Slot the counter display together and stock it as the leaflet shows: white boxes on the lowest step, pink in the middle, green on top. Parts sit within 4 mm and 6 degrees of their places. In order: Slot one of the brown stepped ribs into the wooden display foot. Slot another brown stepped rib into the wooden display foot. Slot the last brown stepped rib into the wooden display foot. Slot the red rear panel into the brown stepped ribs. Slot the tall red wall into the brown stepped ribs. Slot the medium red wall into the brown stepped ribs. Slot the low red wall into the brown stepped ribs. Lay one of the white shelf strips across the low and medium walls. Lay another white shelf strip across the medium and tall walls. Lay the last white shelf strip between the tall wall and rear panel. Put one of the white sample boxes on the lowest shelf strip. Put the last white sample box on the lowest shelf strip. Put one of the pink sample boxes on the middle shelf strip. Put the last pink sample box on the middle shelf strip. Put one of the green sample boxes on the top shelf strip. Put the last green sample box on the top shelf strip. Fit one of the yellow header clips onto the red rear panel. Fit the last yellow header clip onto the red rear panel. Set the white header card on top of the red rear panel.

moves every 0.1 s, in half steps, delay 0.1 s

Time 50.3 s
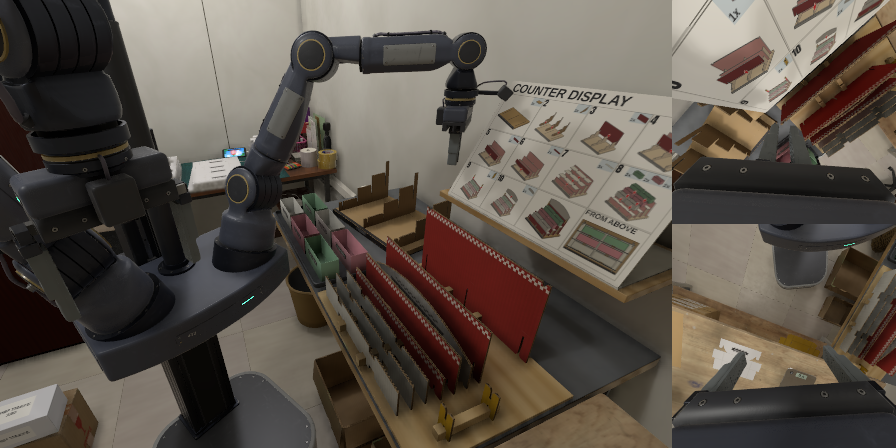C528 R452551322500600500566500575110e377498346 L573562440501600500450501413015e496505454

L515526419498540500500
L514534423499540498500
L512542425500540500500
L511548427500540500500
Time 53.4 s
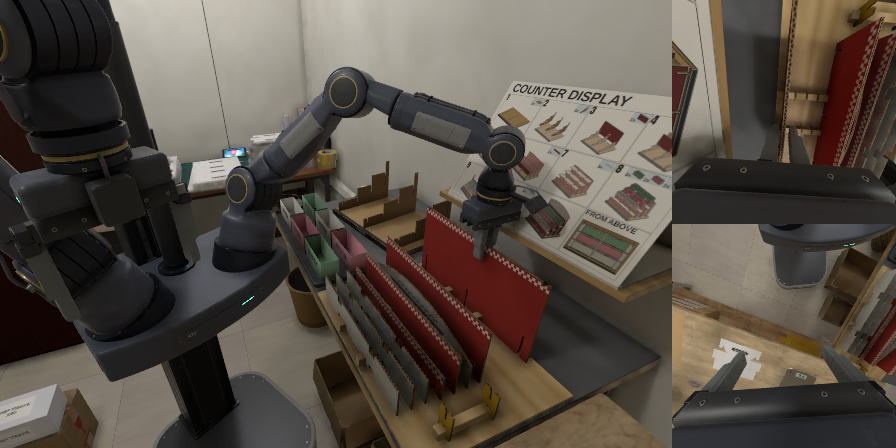C528 R452551322500600500566500575110e377498346 L580600403500600501407501463004e512520437

hold
hold
L498480501
L498462501
L497440503
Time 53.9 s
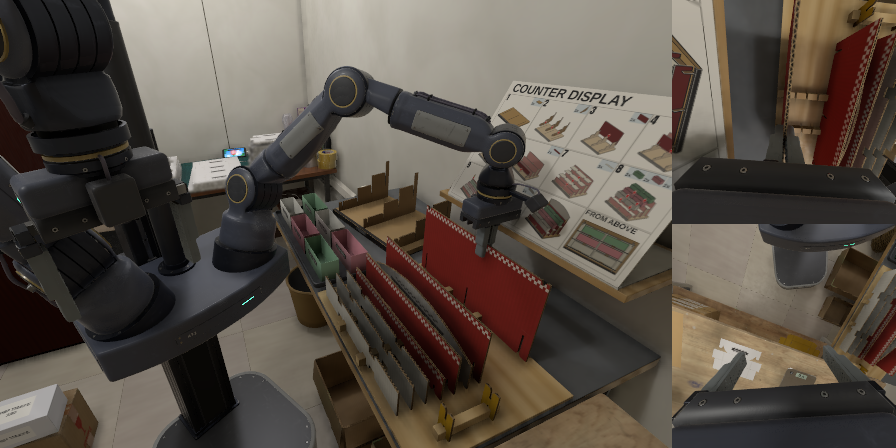C528 R452551322500600500566500575110e377498346 L580597403500600500407501463003e511519437

L499430506
L496418518
L492414533
L487418546
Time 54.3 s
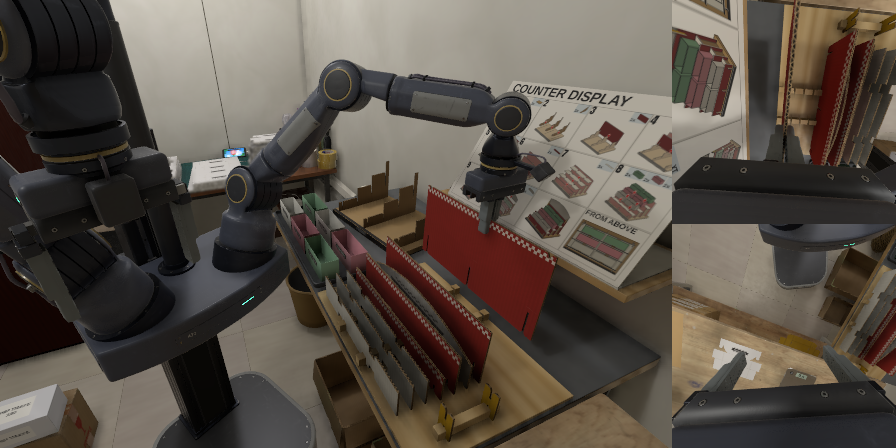C528 R452551322500600500566500575110e377498346 L579581407500600500407501463003e508516440

L482428551502498500500
L483442547
L485458538502500500500
L490478524
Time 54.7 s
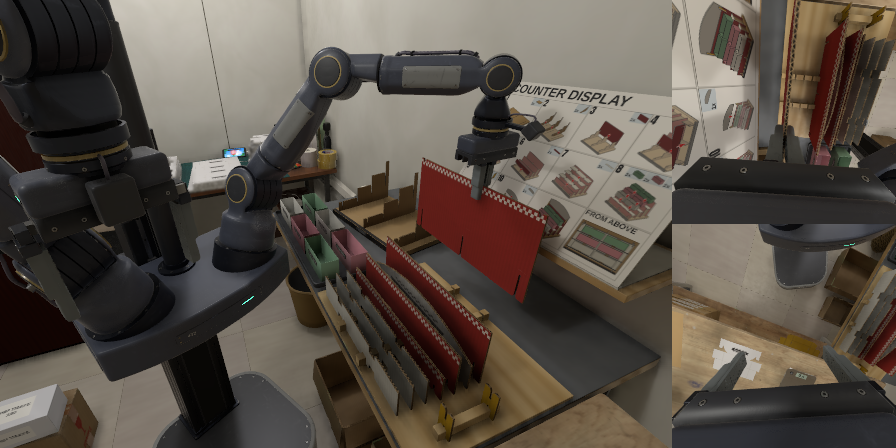C528 R452551322500600500566500575110e377498346 L576569416500600501407501463003e503511445

L493492511
hold
hold
L491480522502500500500
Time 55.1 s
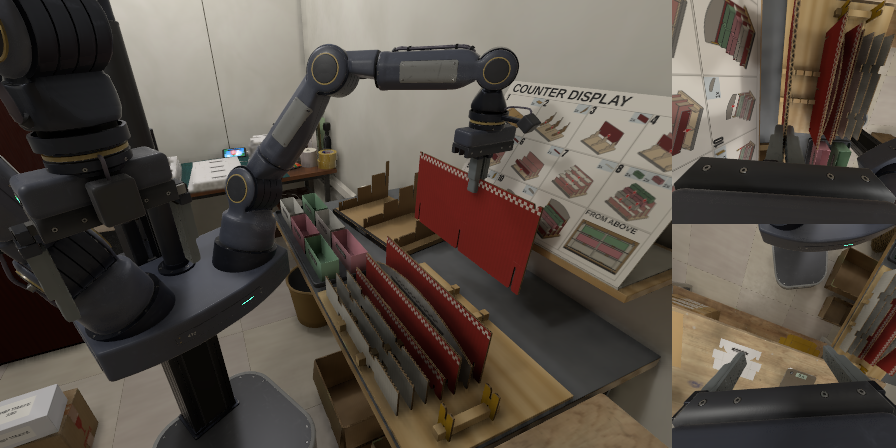C528 R452551322500600500566500575110e377498346 L576569417500600502407501463003e503511446

L483460547
L474444574504498501500
L467440589
L464438598504498501500
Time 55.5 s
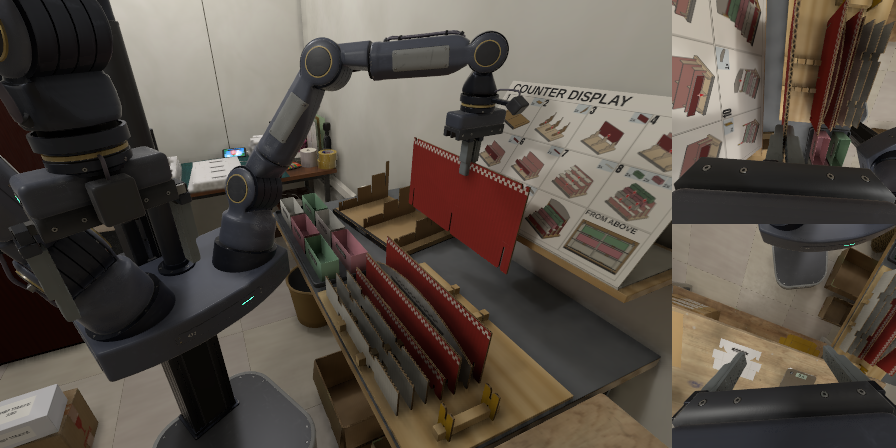C528 R452551322500600500566500575110e377498346 L571559430500600504407501462003e497506452

L466438601506500501500
L466442601506500501500
L466448599506498501500
L465452605
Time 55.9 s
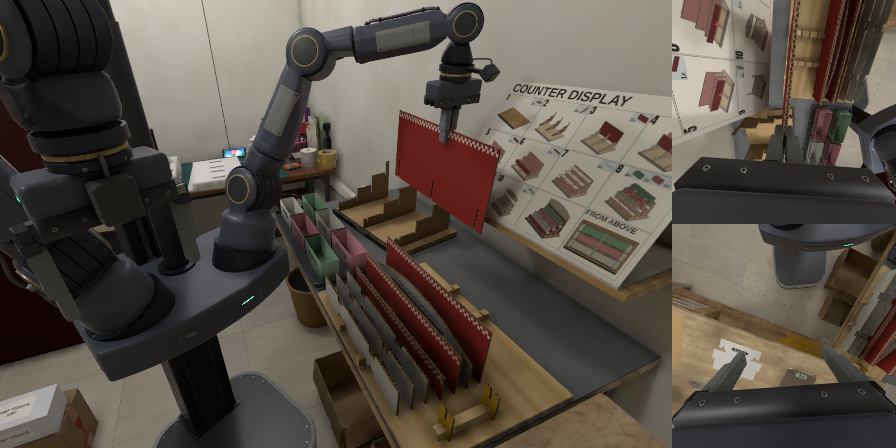C528 R452551322500600500566500575110e377498346 L565547451499600507408502462003e489502461

L464454607504498501500
L467460613504496499500
L475468613504496499500
L482476617503496497500
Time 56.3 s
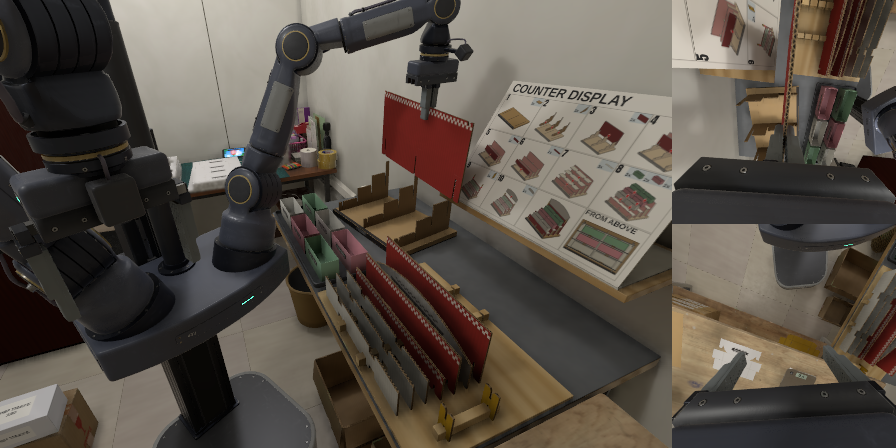C528 R452551322500600500566500575110e377498346 L559539474499600509409503460003e483500467

L491486615503496497500
L498494619501494494500
L507504617499492494500
L516518613498490493500
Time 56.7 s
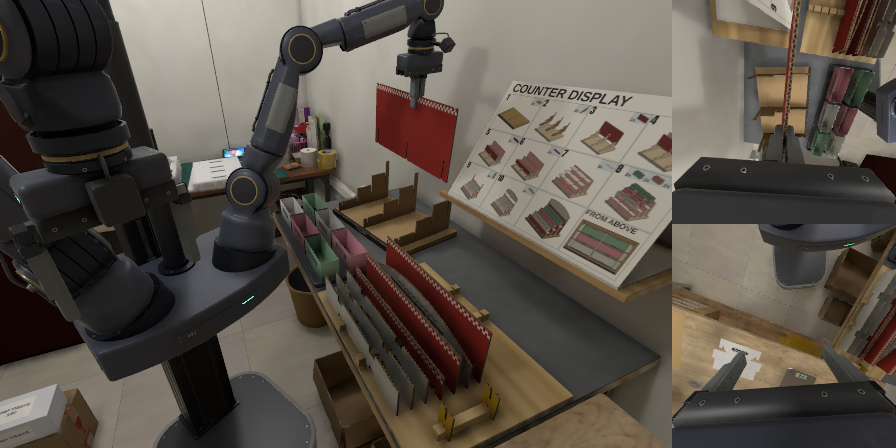C528 R452551322500600500566500575110e377498346 L558538498502600509410506456003e486502470

L524534606498492491500
L529554595498492491500
L529572587498492491500
L525590566498492493500
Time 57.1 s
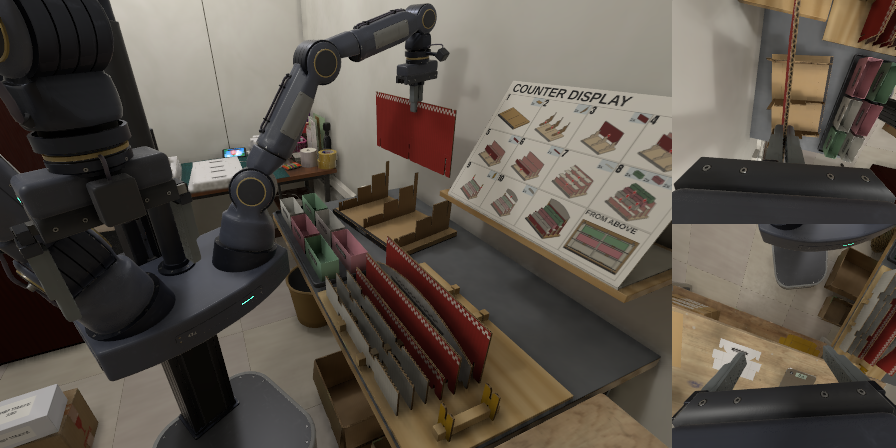C528 R452551322500600500566500575110e377498346 L564549518506600507414509450003e495509475

L518594543498496493500
L510582519499498496500
L501558502
L497530495
